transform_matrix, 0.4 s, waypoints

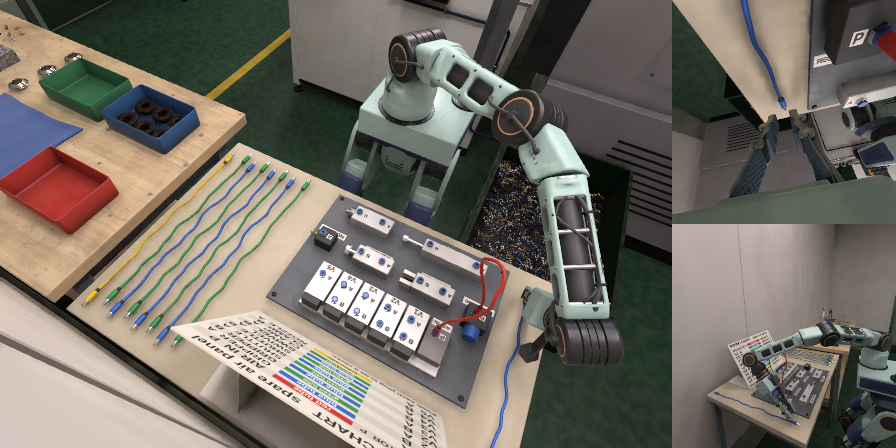R 349 455 920, -65 -3 -76, 4 -100 0, 22. Base. Camera 860 223 1651, -51 -25 -82, -49 87 4
matrix: 0.762 0.042 -0.646 0.349 0.030 -0.999 -0.029 0.455 -0.647 0.003 -0.762 0.920; gripper: 0.022
base: 0.000 0.000 0.000

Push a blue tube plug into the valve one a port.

matrix: 0.768 0.068 -0.636 0.338 0.052 -0.998 -0.044 0.453 -0.638 0.000 -0.770 0.885
